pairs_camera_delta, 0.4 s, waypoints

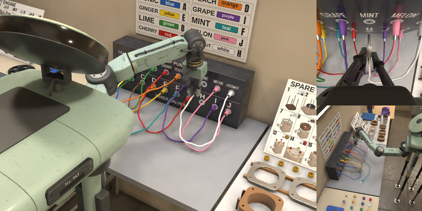R 150 -58 1544, 8 71 70, 85 32 -42, 15. Base. Camera 923, 4 -85 -52

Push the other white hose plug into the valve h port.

position x=+0 y=+58 z=+44 rotation rx=+0.1 ry=+0.3 rz=-0.4 grip=-15 | base forward=+0 left=+0 turn_left=+0.0
